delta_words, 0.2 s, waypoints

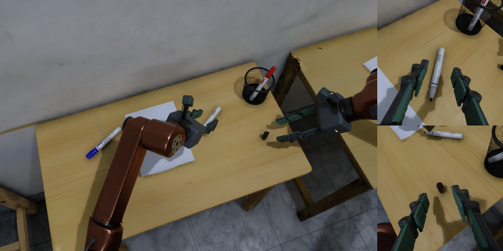R 283 855 393, -66 75 6, 10 0 100, 46. L 46 868 435, 42 72 55, 80 0 -60, 46. Camera 935, -1 90 43, 100 1 0

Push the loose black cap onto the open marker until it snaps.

R right 0 tipaway 0 L down 2 away 1 tipaway 0
